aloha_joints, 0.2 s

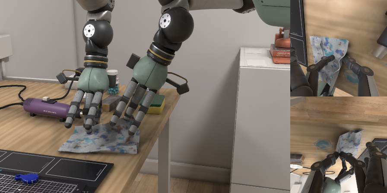R joints 65 -16 -93 91 -73 -45 43, 336 275 71, 27 37 -89, -80 59 0, 0, tips 0 -7 146, 23 77 146, 0 9 148, -23 78 146. L joints 95 46 -127 106 -74 -1 -71, 405 346 25, -22 22 -95, 74 -60 -31, 20, tips 0 20 145, 23 -103 129, 0 -18 147, -23 -103 129. Torso joints 709. Camera -371 639 366, 82 -48 -31, -50 -86 -1
[1.656, 0.795, -2.214, 1.846, -1.300, -0.018, -1.232, 0.15, 0.000, 0.020, 0.145, 0.023, -0.103, 0.129, 0.000, -0.018, 0.147, -0.023, -0.103, 0.129, 1.128, -0.284, -1.622, 1.596, -1.279, -0.794, 0.751, 0.00, 0.000, -0.007, 0.146, 0.023, 0.077, 0.146, 0.000, 0.009, 0.148, -0.023, 0.078, 0.146, 0.709]

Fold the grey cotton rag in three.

[1.657, 0.800, -2.216, 1.841, -1.300, -0.018, -1.241, 0.16, 0.000, 0.020, 0.146, 0.023, -0.103, 0.129, 0.000, -0.018, 0.147, -0.023, -0.103, 0.129, 1.128, -0.286, -1.622, 1.594, -1.279, -0.794, 0.751, 0.00, 0.000, 0.007, 0.140, 0.023, 0.077, 0.146, 0.000, -0.011, 0.138, -0.023, 0.078, 0.146, 0.709]
